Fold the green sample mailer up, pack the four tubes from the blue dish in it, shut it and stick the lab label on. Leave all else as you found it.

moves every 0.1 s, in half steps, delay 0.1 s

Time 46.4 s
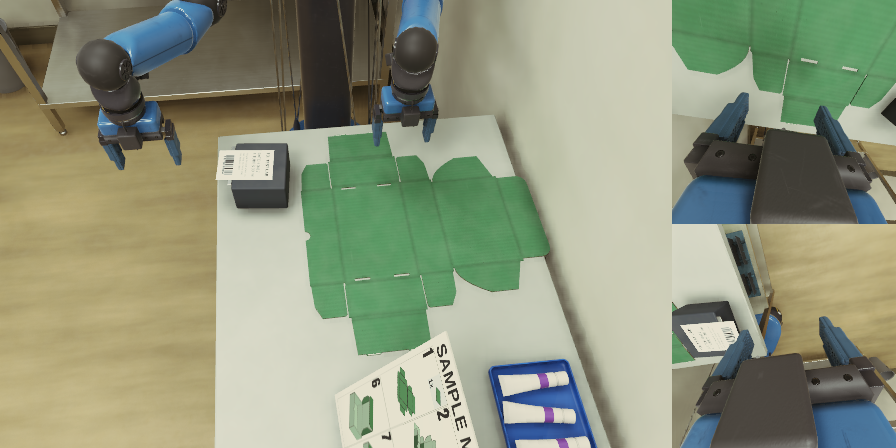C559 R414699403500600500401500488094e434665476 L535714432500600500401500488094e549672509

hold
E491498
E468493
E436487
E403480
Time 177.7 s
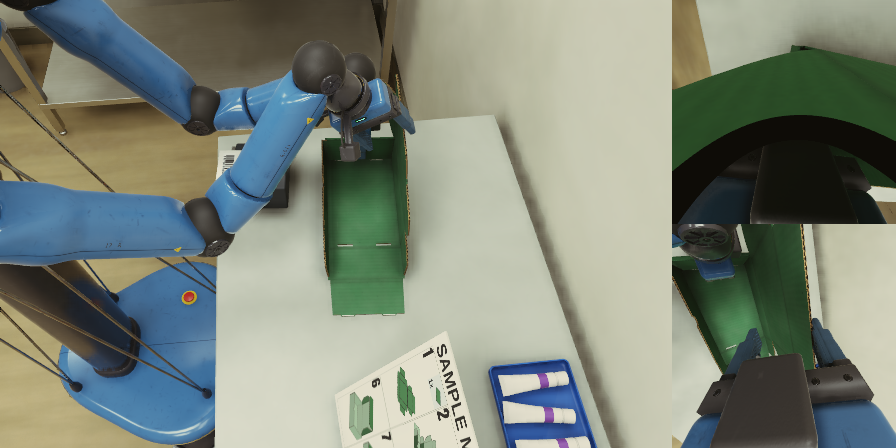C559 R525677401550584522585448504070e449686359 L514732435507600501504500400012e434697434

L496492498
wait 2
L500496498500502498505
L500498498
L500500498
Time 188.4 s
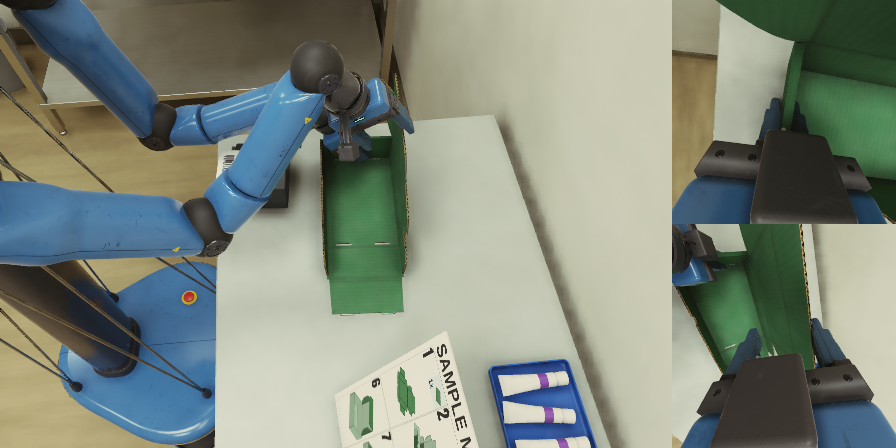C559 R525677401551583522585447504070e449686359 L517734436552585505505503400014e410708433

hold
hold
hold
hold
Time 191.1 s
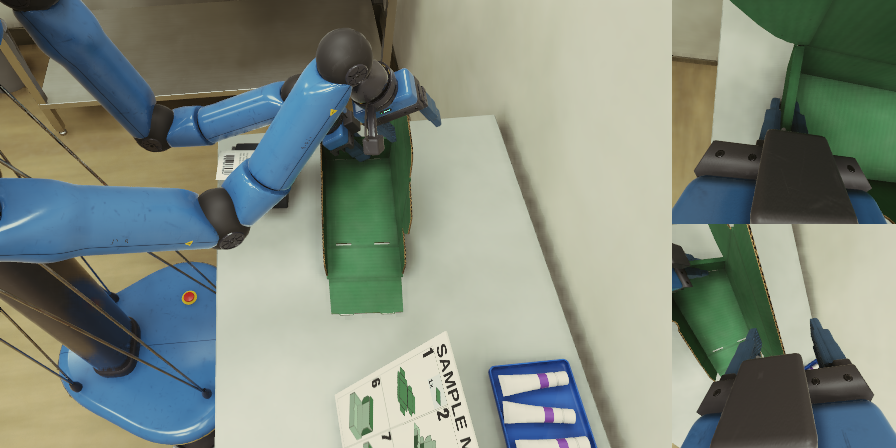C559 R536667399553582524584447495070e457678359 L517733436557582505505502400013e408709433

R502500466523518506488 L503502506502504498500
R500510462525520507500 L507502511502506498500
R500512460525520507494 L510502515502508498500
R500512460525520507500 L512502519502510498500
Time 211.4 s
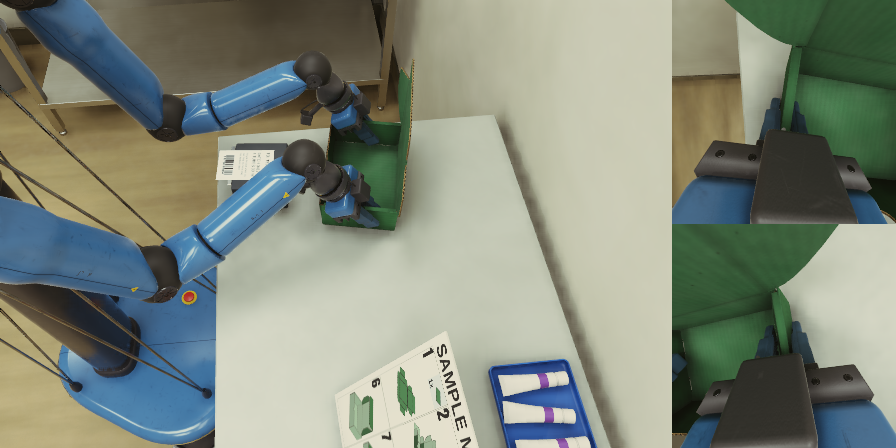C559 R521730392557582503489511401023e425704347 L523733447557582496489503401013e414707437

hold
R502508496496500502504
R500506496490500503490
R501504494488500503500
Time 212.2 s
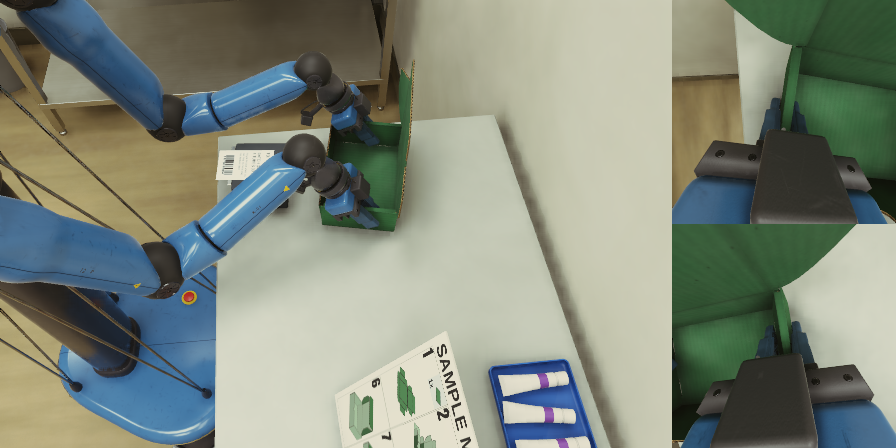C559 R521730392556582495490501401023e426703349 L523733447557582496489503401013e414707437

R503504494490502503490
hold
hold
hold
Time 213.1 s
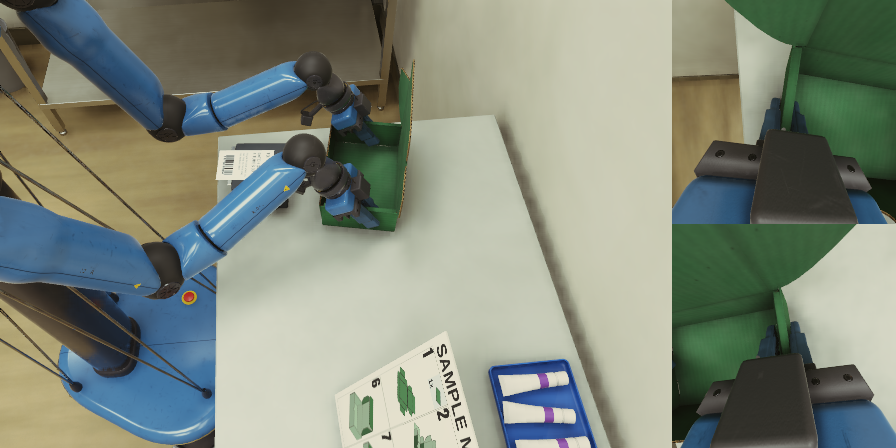C559 R521730391557582496490502400020e426703348 L523733447557582496489503401013e414707437

R500500500500500500490
hold
R502500502498500500491
R502500502496500502491
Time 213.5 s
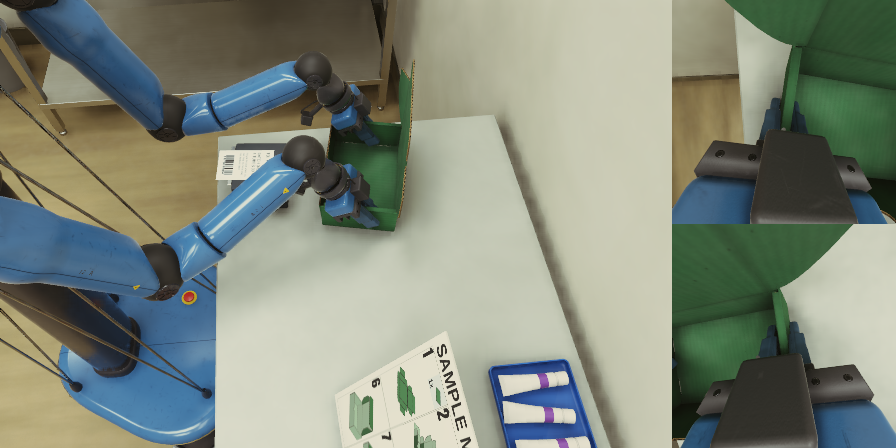C559 R521730391557582498491504400017e426704348 L523733447557582496489503401013e414707437

R502502502496502502513
R502504500490502503500
R502506498485504505500
hold
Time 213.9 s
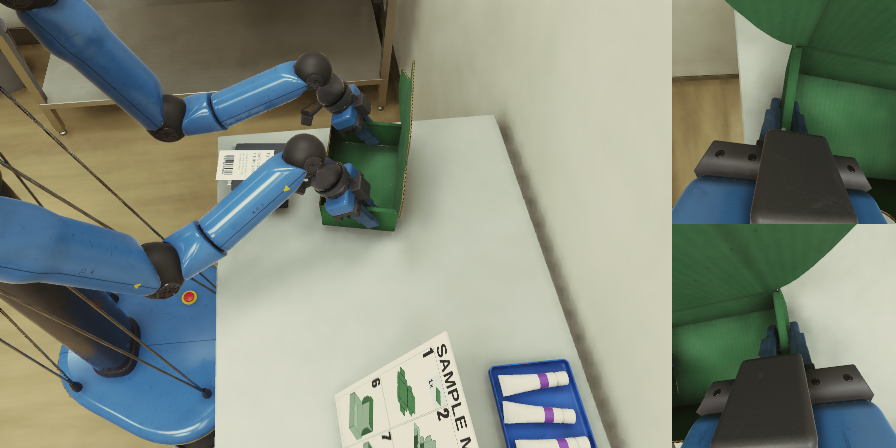C559 R521730391556583493490499401030e427703349 L523733447557582496489503401013e414707437

R502502500494502501500
hold
R500502498498500500512
R498504496500500500500
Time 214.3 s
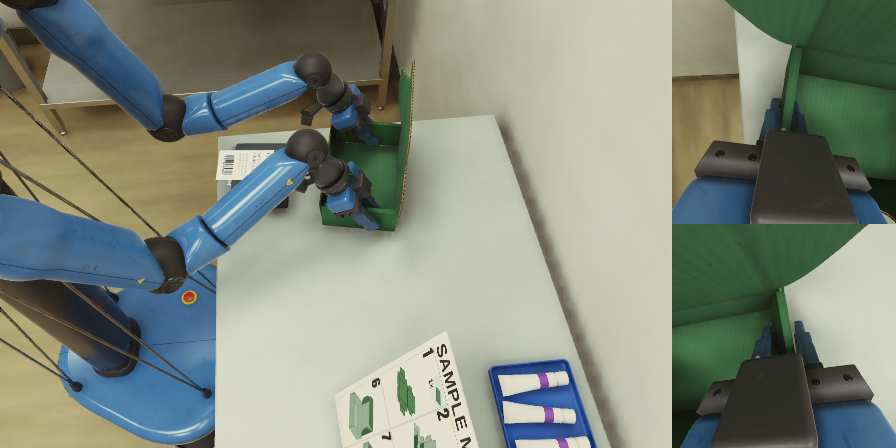C559 R521730391555583491489496401042e427702350 L523733447557582496489503401013e414707437

R499508494
R501508494
R500506496
R501502494
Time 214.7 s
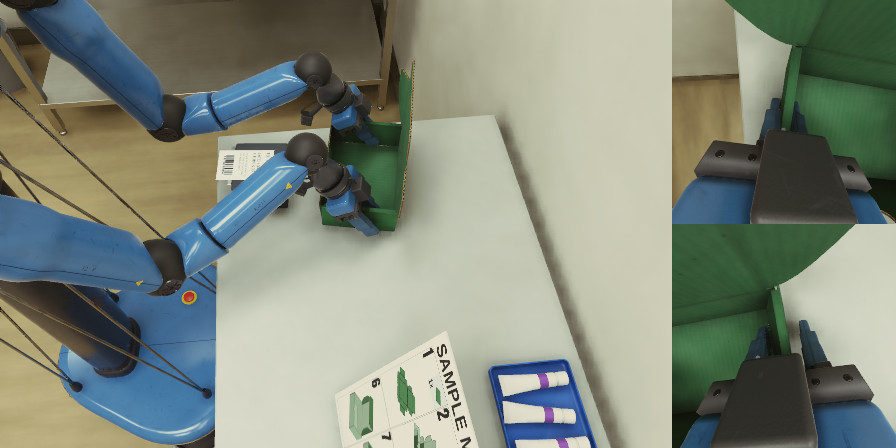C559 R521732390555583491489496401042e427703349 L523733447557582496489503401013e414707437

R499500492500500500505
R499498492
R499498492
R499498490
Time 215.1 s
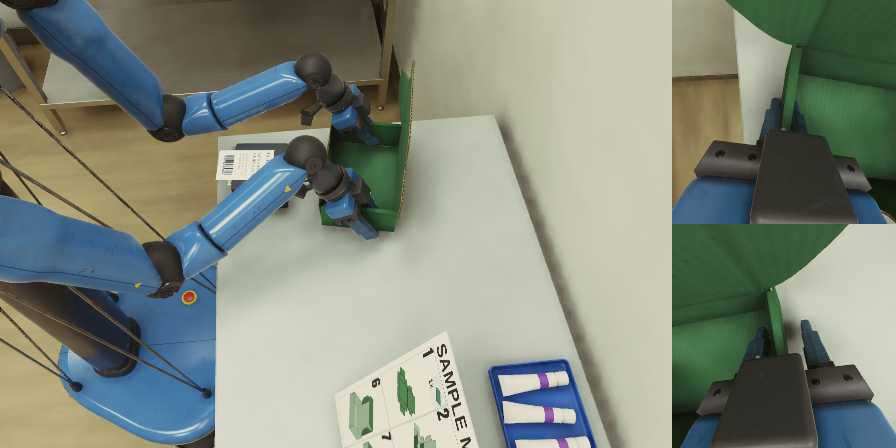C559 R521732389555583491489497401048e426703349 L523733447557582496489503401013e414707437

R501498492500500500496
R501498490
R501496488
R501498488498500500505
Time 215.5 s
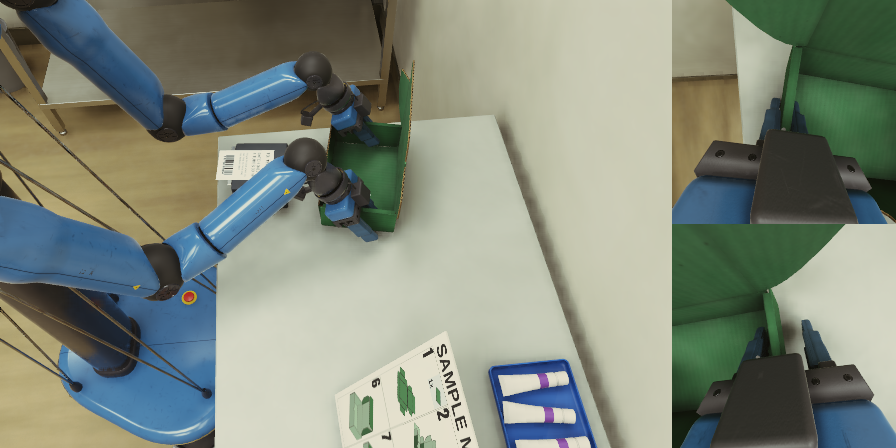C559 R521731388555583492490498401045e426704348 L523733446557582495488502401013e414707437

R501498488
hold
hold
R501500492
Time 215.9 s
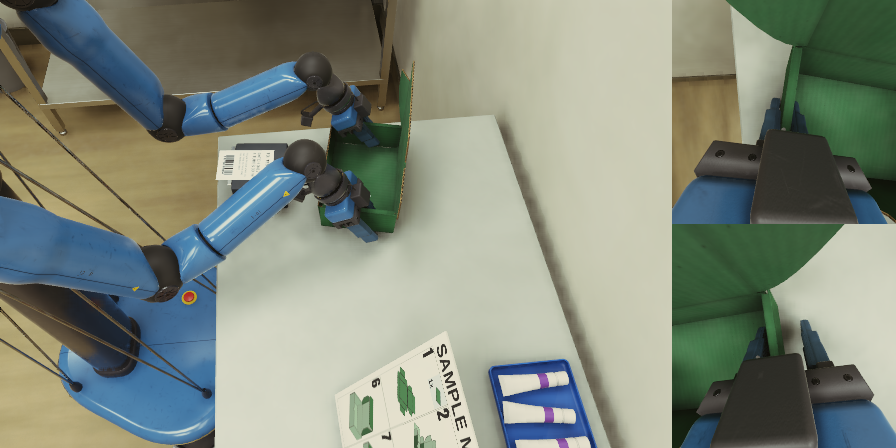C559 R521731387555583492490497401045e425704347 L523733446557582495488502401013e414707437

hold
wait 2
R501498490
R501498488
R501500488
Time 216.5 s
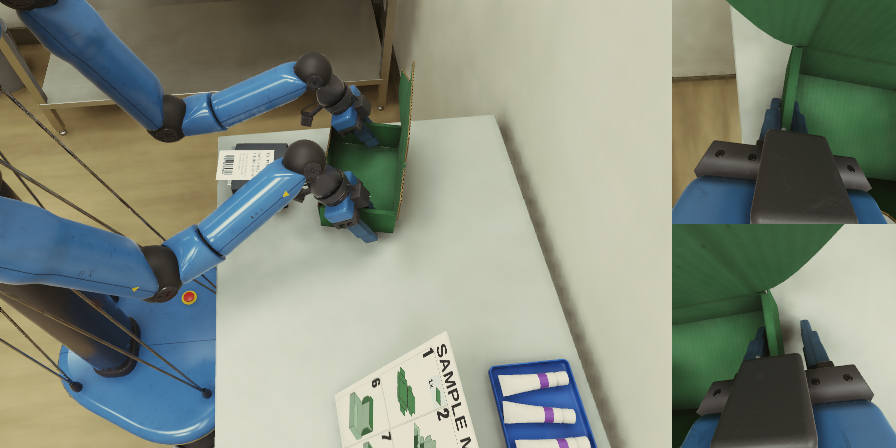C559 R520731387555583493490498401046e425704347 L523733446557582495488502401013e414707437

R501500486
R501500486
R501500486
hold
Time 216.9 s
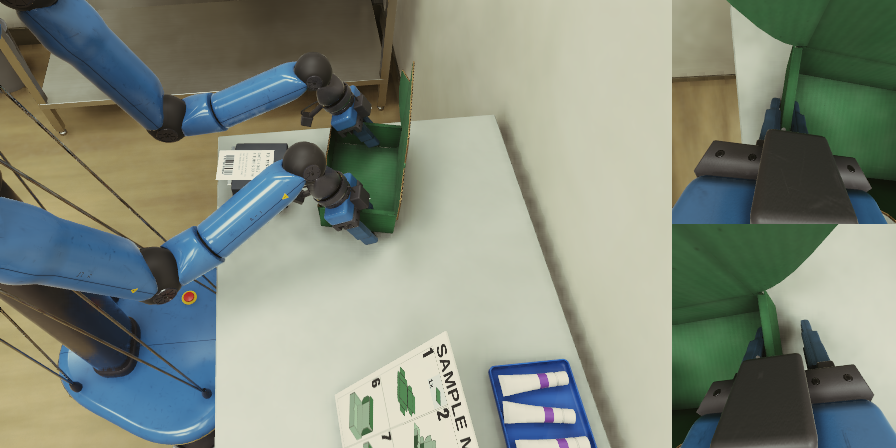C559 R520731386555583493490498401046e425704346 L523733446557582495488502401013e414707437

hold
hold
R503500494496502500490
R504500500
R504500504
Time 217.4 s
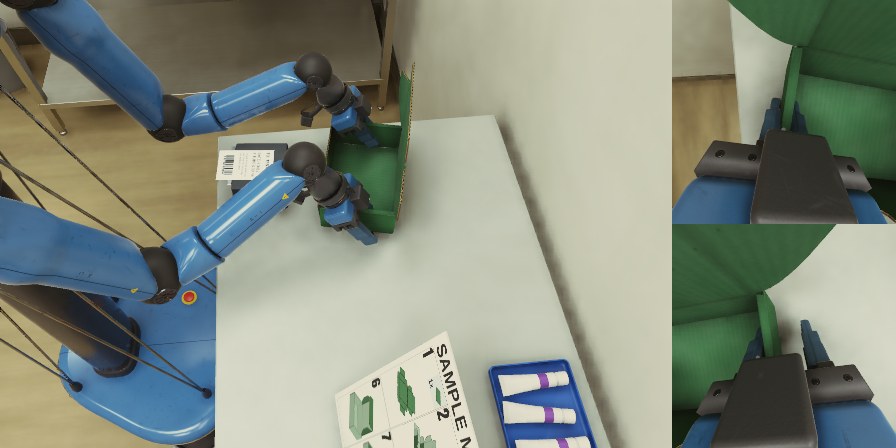C559 R520731386555583492490497401045e425704347 L523733446557582495488502401013e414707437

R503502510
R503502508498502500482
R503502510500500500478
R502504504
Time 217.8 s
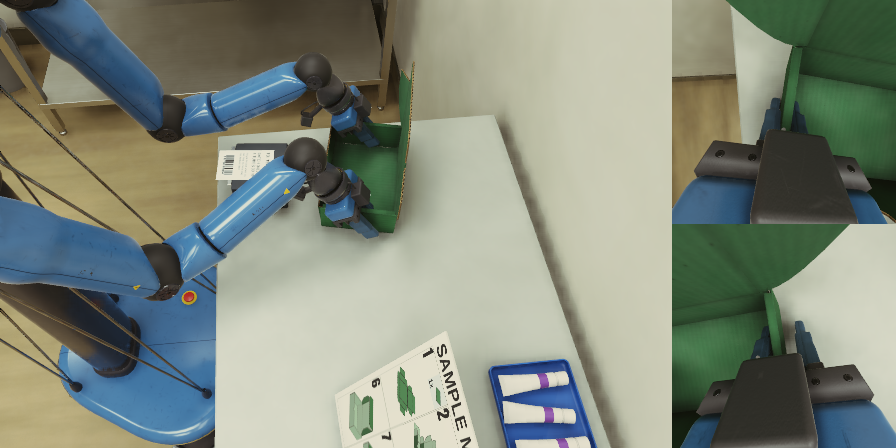C559 R521731389555583492489497401018e426703349 L523733446557582495488502401013e414707437

R502504502498500500496
R502506504
R501510506498500502496
R503514508
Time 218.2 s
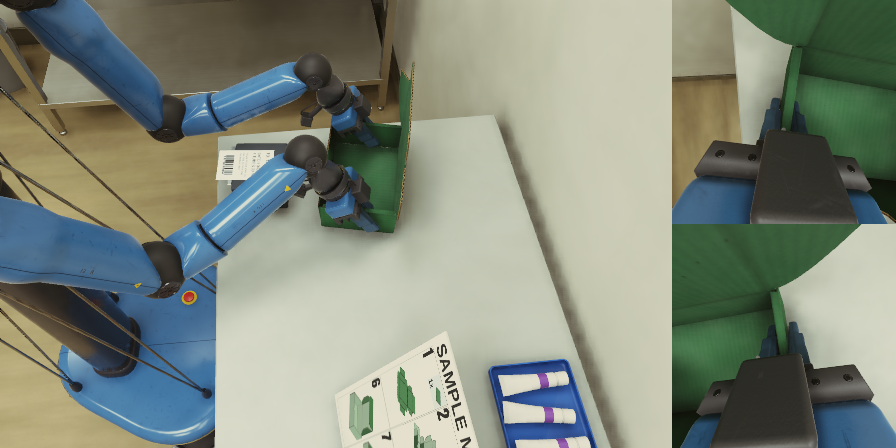C559 R521731389556583492489497401016e426703349 L523733446557582496489503401013e414707437

R503516508498502500500
R503520506
R502522504
R502522504496500498506
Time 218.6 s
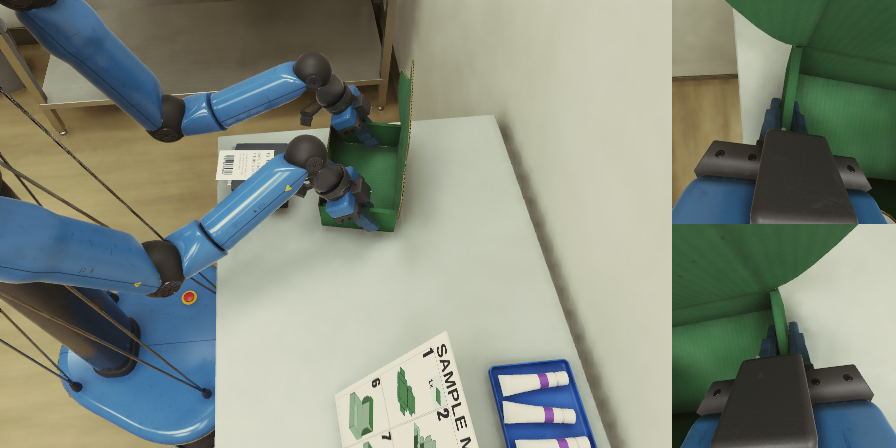C559 R521732390556583492490498401016e427703349 L523733446557582496489503401013e414707437

R504524504496500498505
R504524504496502498500
R504526504
R504526504
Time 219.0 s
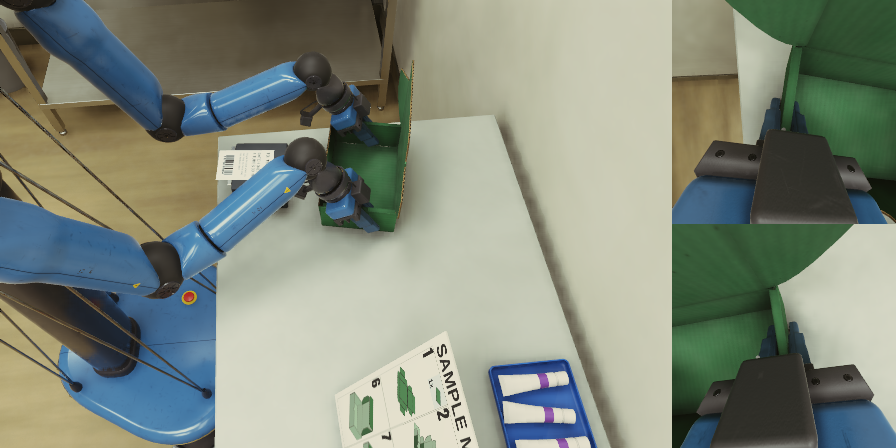C559 R521733390557582493490498401016e426703349 L523733446557582496489503401013e414707437

R504528504494502497490
hold
hold
hold
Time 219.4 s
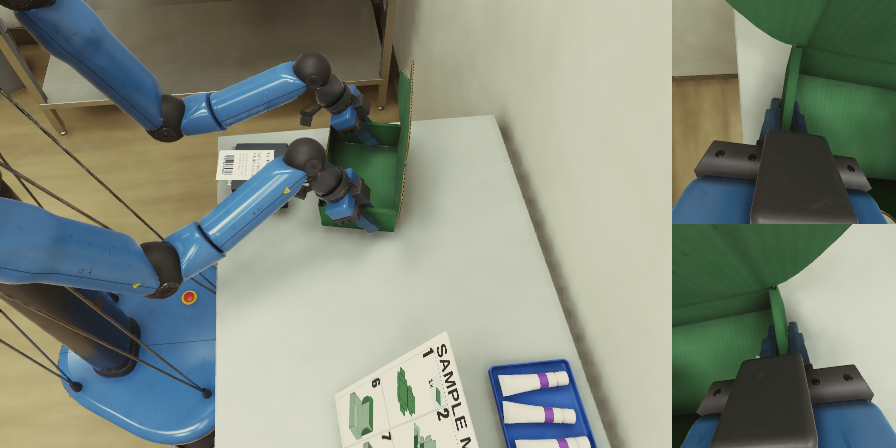C559 R521733390557582493490498401015e426703349 L523733446557582496489503401013e414707437

hold
R502522502
R502518498492502499500
R500514496
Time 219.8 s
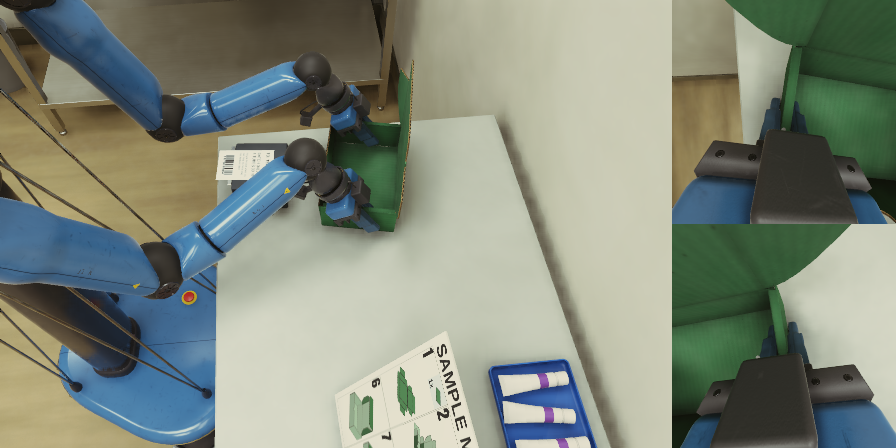C559 R521733390557582493490498401014e426703349 L523733446557582496489503401013e414707437

R500508496492502501500
R501506494
R499502492
hold
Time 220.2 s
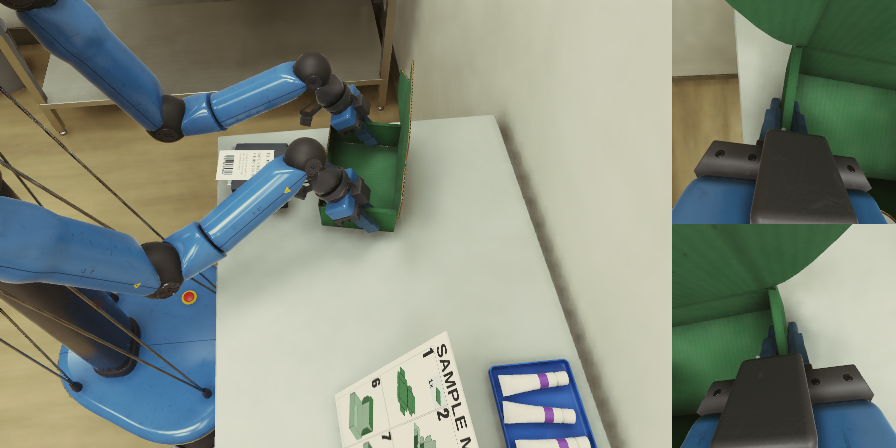C559 R521733390556582492490497401014e426704349 L523733446557582496489503401013e414707437

R501500494
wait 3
R503506494496500500504
R503510494
R503512494
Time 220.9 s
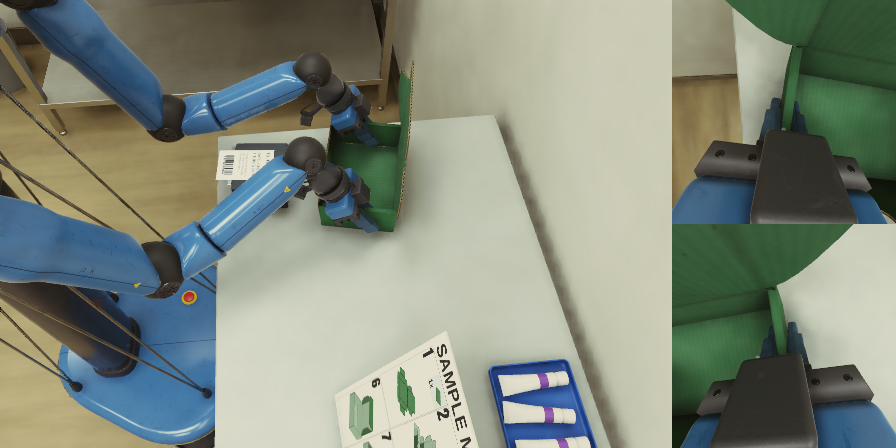C559 R521733390556582492490497401013e426704349 L523733446557582496489503401013e414707437

R503516494494502499500
R503518494
R505522494494502497500
R505524494
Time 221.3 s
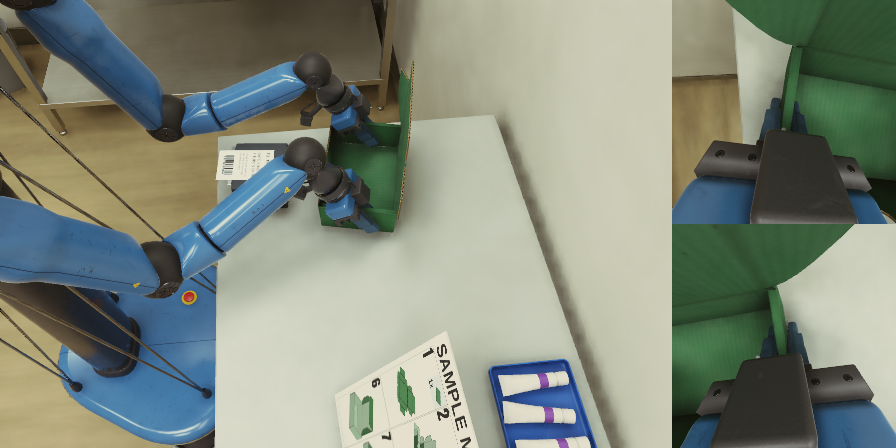C559 R521733390556582491490497401014e426703349 L523733446557582496489503401013e414707437

R505526494494500495504
R507528493
R507530493
hold
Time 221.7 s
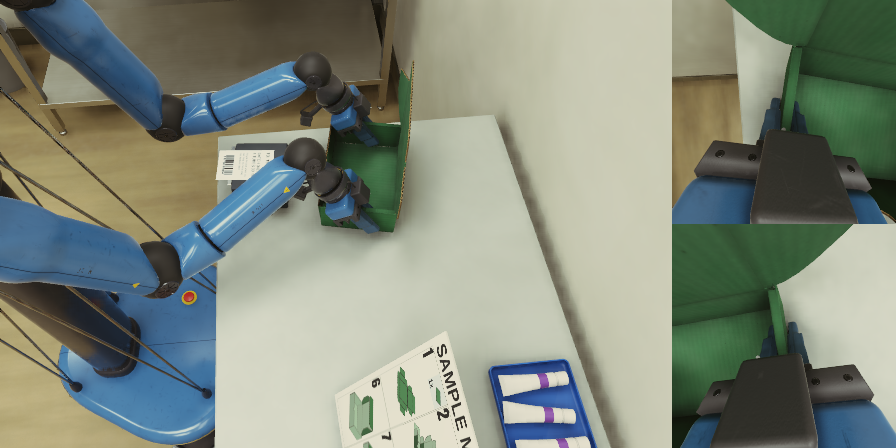C559 R521733390557582491490496401014e426703349 L523733446557582496489503401013e414707437

hold
R504522496496502498515
R504514498
R506502503498500498500
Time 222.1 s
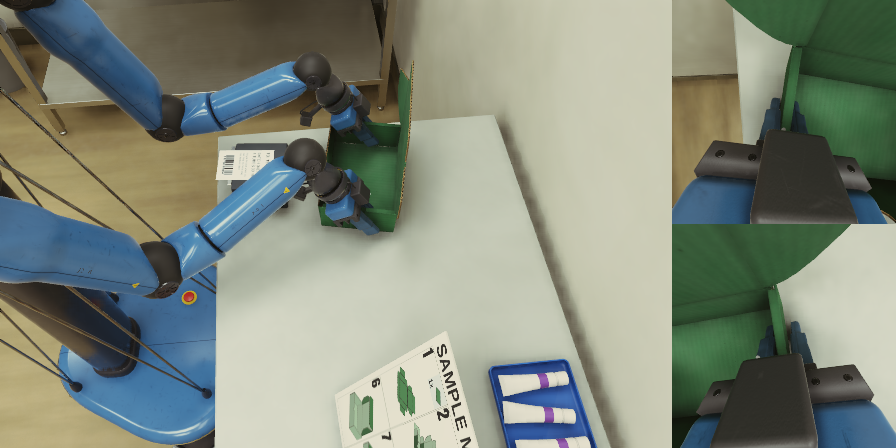C559 R521734389557582491490496401028e426703349 L523733446557582496489503401013e414707437

R505490507500500498505
R499468506
R491448505
R486438503
